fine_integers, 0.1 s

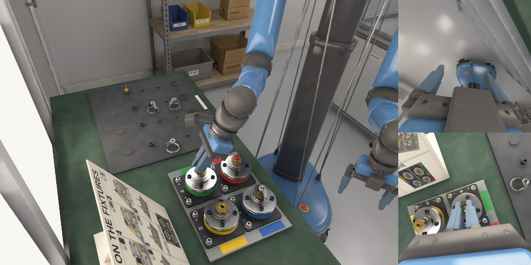R 654 -174 100, 30 -30 -90, -71 -70 0, 12. L 477 240 46, 0 0 -100, 0 -100 0, 94. Base. Camera 1133 81 704, -66 -36 -66, -49 87 2
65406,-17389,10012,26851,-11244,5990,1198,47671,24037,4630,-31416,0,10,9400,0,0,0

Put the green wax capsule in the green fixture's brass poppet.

65398,-17391,9979,26853,-11243,5990,2398,47668,24045,4628,-31416,-1,5,9400,0,-1,0
